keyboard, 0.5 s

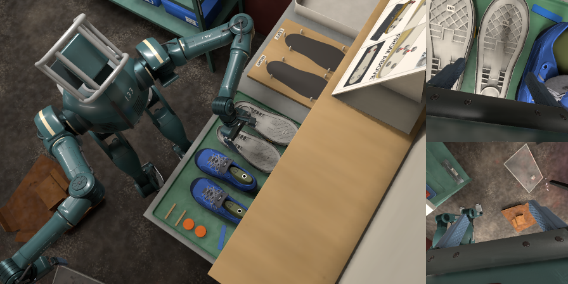R -704 1279 25, 0 100 0, -81 0 -59, 110. L -58 1406 521, 29 94 -20, -56 0 -83, 110. Base. Camera 1515, -12 93 34, 99 12 0

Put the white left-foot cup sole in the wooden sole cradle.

L> a2 f53 s1
